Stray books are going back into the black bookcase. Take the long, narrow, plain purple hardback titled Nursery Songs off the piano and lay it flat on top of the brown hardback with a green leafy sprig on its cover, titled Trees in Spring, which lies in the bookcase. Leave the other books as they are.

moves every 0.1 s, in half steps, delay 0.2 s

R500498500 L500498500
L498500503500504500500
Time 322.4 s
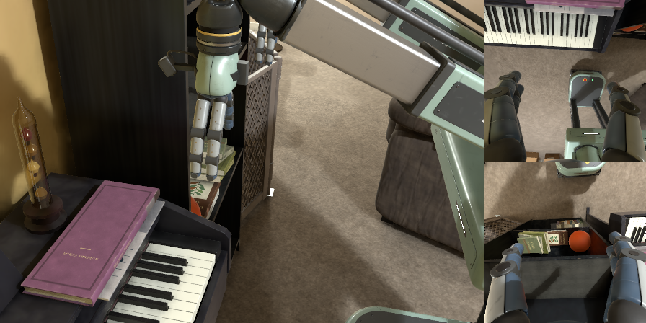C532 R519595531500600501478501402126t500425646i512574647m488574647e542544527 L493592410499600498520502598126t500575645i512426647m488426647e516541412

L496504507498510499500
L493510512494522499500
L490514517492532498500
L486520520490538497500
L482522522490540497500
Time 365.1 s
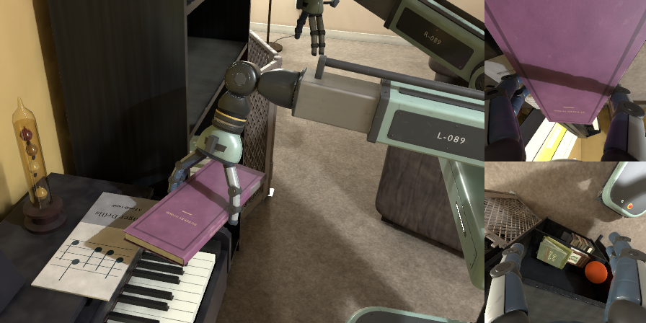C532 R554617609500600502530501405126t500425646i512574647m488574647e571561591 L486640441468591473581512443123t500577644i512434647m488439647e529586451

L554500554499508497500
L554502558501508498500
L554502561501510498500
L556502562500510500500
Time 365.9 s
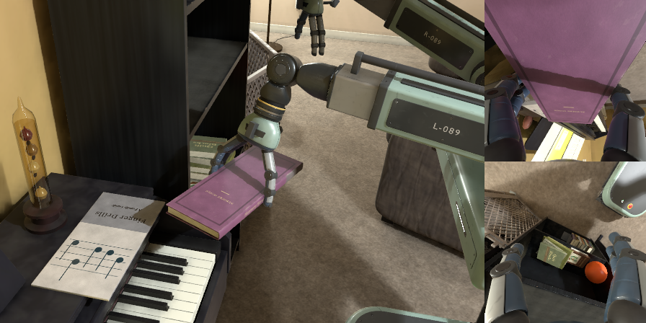C532 R554617609500600502530501405126t500425646i512574647m488574647e571561591 L504642459465591476575511434123t500577644i512434647m488439647e548588464

L543500568500510500500
L541500567501512498500
L542502563501514498500
L543502561501520498500
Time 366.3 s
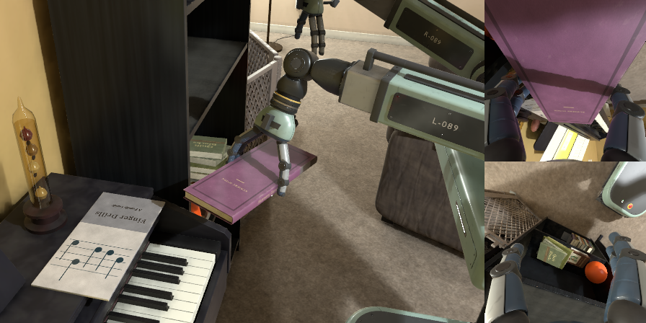C532 R554617609500600502530501405126t500425646i512574647m488574647e571561591 L512642471464591478571512430123t500577644i512434647m488439647e555589471

L542502563500524500500
L542502565500528500500
L542502570500530500500
L541502567500530500500
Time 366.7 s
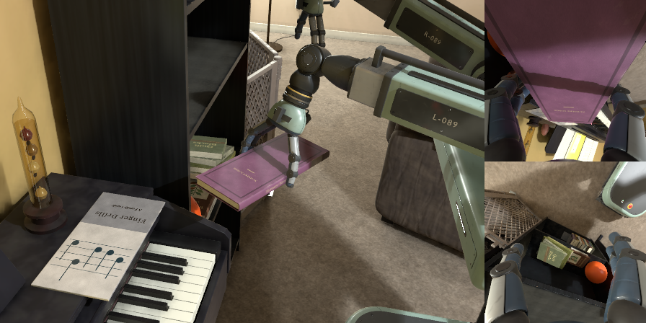C532 R554617609500600501530501405126t500425646i512574647m488574647e571561591 L519643481462591482564511424123t500577644i512434647m488439647e561589478

L540502566500530500500
L538502565501528498500
L536502568501530498500
L534504572501530498500
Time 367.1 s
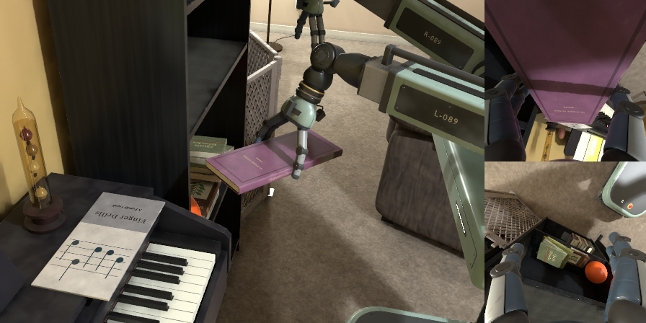C532 R554617609500600501530501405126t500425646i512574647m488574647e571561591 L526644493459591488550511414123t500577644i512434647m488439647e568590483

L532504575502530501500
L527504575502530501500
L522502572500530500500
L519502570500534500500
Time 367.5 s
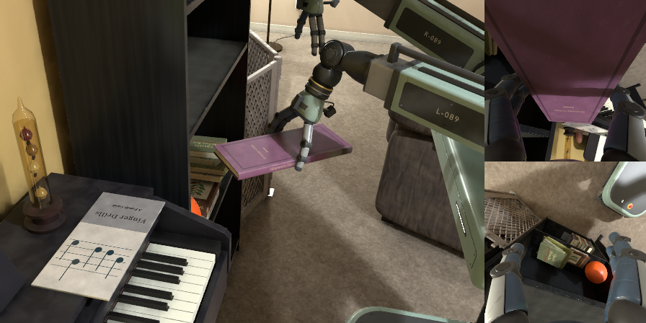C532 R554617609500600501530501405126t500425646i512574647m488574647e571561591 L531646505459591495535511407123t500577644i512434647m488439647e573591489

L515504568500538500500
L517506569502540501500
L518506571502542501500
L519506570502540501500
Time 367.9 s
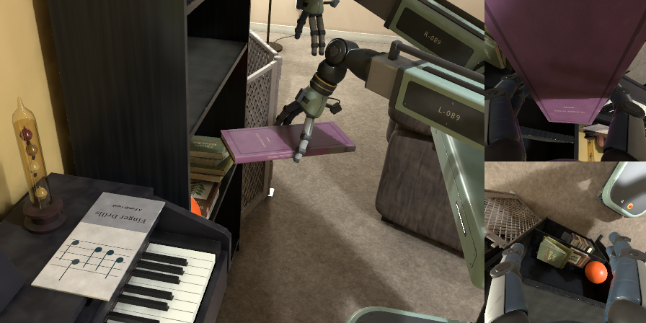C532 R554617609500600501530501405126t500425646i512574647m488574647e571561591 L534647517458591503517511402123t500577644i512434647m488439647e575592496

L518504567502538501500
L514504562502536501500
L511502558500532500500
L508500552500528500500
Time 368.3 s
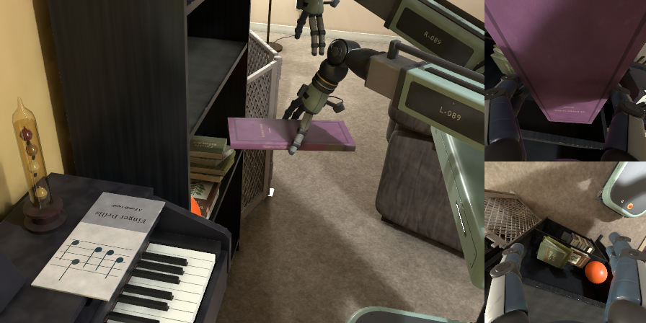C532 R554617609500600501530501405126t500425646i512574647m488574647e571561591 L537649529459591513494512401123t500577644i512434647m488439647e577594501

L505500545499524502500
L504498540502522501500
L505498534502520501500
L505496526502516501500
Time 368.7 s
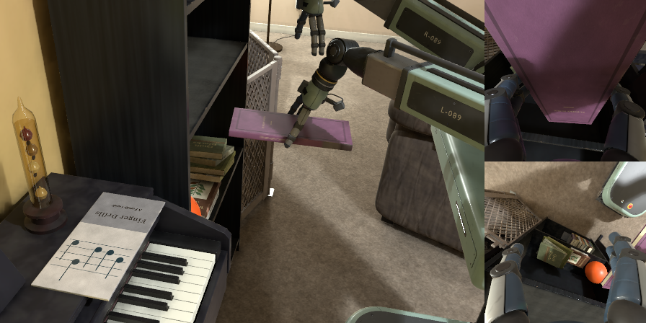C532 R554617609500600501530501405126t500425646i512574647m488574647e571561591 L539650538462590519478511403123t500577644i512434647m488439647e576594506

L504496521500512500500
L503496514500508500500
L502496508
hold
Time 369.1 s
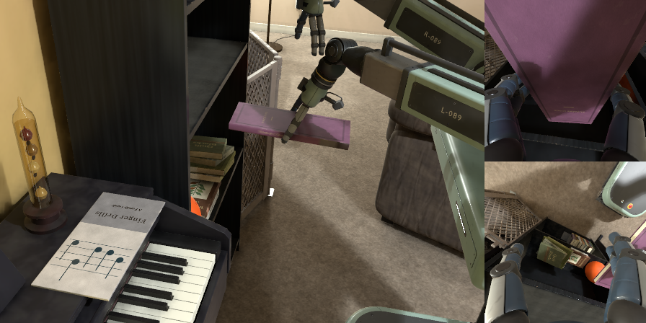C532 R554617609500600501530501405126t500425646i512574647m488574647e571561591 L540650543464590523468512406123t500577644i512434647m488439647e576595508

hold
hold
hold
R501502498 L501500498
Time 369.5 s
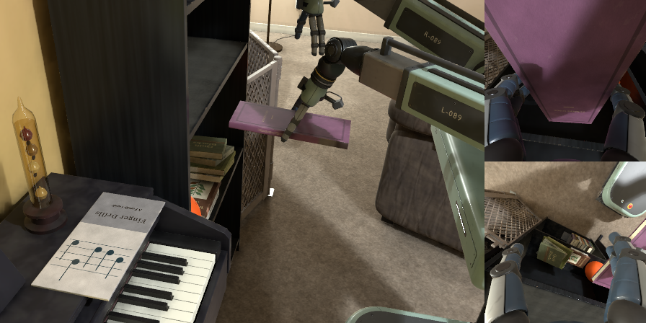C532 R554617609500600501530501405126t500425646i512574647m488574647e571561591 L540650545464590524466512407123t500577644i512434647m488439647e576595509

R501510498e499514502 L501508498e503512499
R501522498e499526502 L501520498e503524499
R499536497e499538502 L501532498e502538497
R499546497e499548502 L499542497e501546498
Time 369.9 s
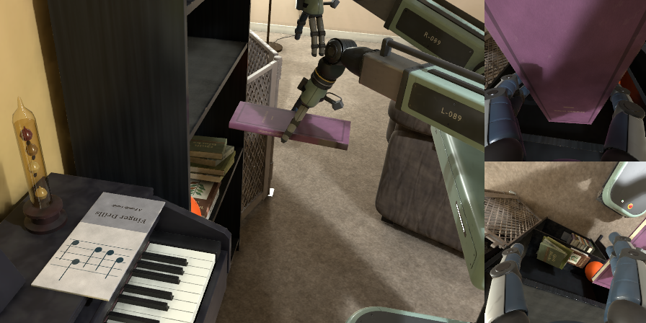C532 R554618609500600501530501405126t500425646i512574647m488574647e571562591 L540651545464590524466512407123t500577644i512434647m488439647e576595509

R499556497e499558502 L499554497e501556498
R501558498e500560500 L499556497e501558498
R501558498e499560502 L501556498e502560497
R501552498e499556502 L501550498e503554499
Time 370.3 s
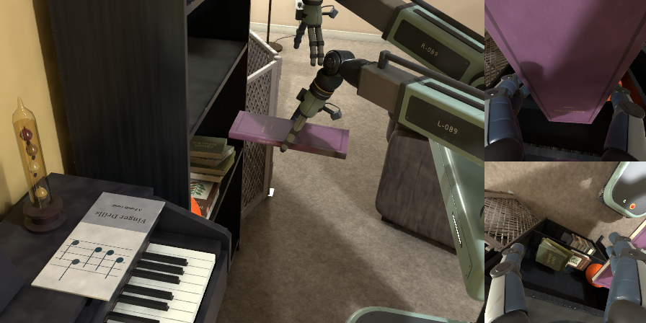C532 R554626609500600501530501405126t500425646i512574647m488574647e571569591 L540659545464590524466512407123t500577644i512434647m488439647e576602509

R499550497e499554502 L501550498e503552499
R499546497e499550502 L501544498e501548498
R499548497e497552501 L501546498e501550498
R501550498e499552502 L501546498e501552498
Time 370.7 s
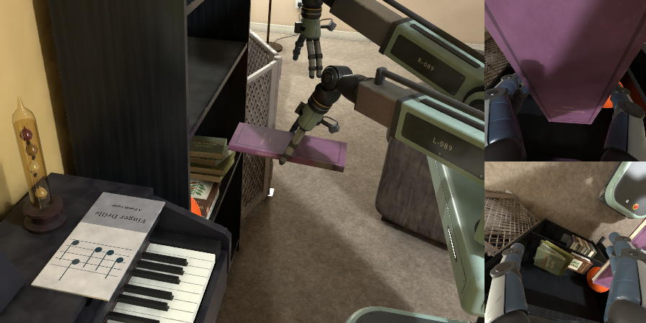C532 R554635609500600501530501405126t500425646i512574647m488574647e571579591 L540669545464590524466512407123t500577644i512434647m488439647e576612509

R501546498e499550502 L501544498e501548498
R500546500e499548502 L501544498e501548498
R500546500e499548502 L499544497e501548498
R498544499e499546502 L499542497e501546498
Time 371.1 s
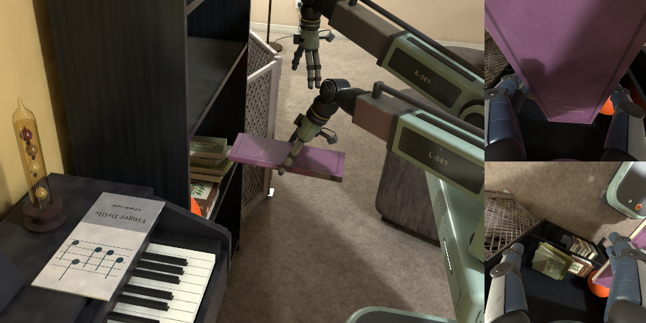C532 R554644609500600501530501405126t500425646i512574647m488574647e571587591 L540677545464590524466512407123t500577644i512434647m488439647e576620509

R499544497e499548502 L499542497e501546498
R499544497e499548502 L501542498e503546499
R501542498e499546502 L501540498e503544499
R501540498e499544502 L501538498e503542499
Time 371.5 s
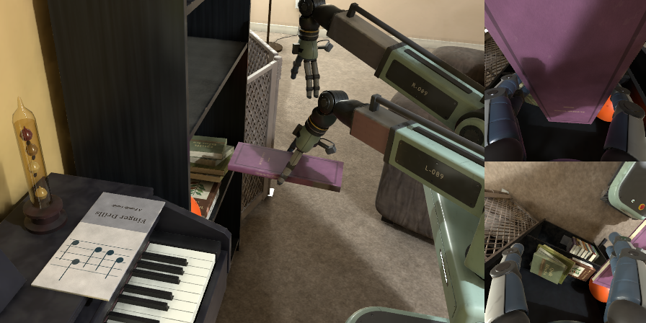C532 R554651609500600501530501405126t500425646i512574647m488574647e571595591 L540685544464590524466512407123t500577644i512434647m488439647e576628509

R501540498e499544502 L501538498e501542498
R501544498e500546500 L501540498e500544500
R499544497e499546502 L501540498e501546498
R498544499e499546502 L501540498e501544498
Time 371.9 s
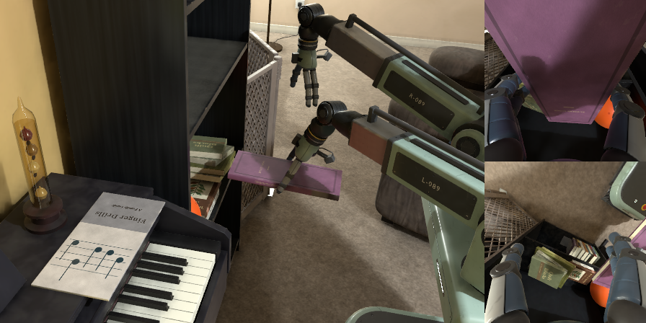C532 R554659609500600501530501405126t500425646i512574647m488574647e571602591 L540692544464590524466512407123t500577644i512434647m488439647e576635509

R498540499e499544502 L501538498e501544498
R501548498e499552502 L500546500e500550500
R501546498e499550502 L500546500e500550500
R501546498e502548501 L501544498e500548500
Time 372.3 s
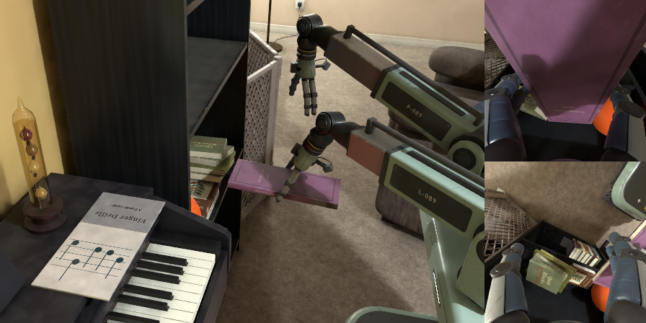C532 R554666609500600501530501405126t500425646i512574647m488574647e571610591 L540699544464590524466512407123t500577644i512434647m488439647e576643509

R500546500e499548502 L499542497e501546498
R501544498e499546502 L499540497e501546498
R501538498e499542502 L499536497e501540498
R499534497e499538502 L501532498e501538498
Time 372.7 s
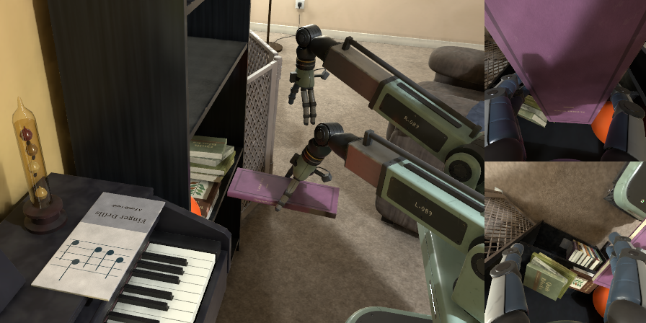C532 R554674609500600501530501405126t500425646i512574647m488574647e571618591 L540707545464590524466512407123t500577644i512434647m488439647e576651509

R498526499e497530501 L501524498e501532498
R498516499
hold
hold
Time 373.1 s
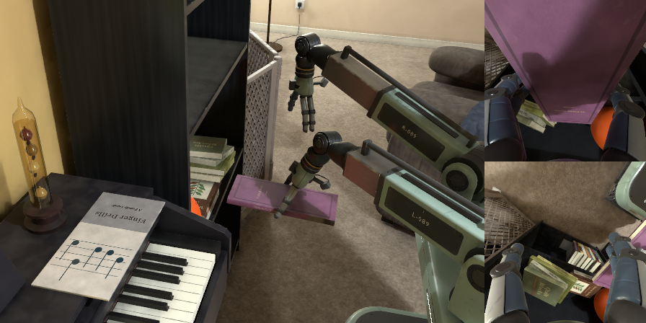C532 R554680609500600501530501405126t500425646i512574647m488574647e571624591 L540713544464590524466512407123t500577644i512434647m488439647e576657509

L500498500
R501500498
hold
L501496498
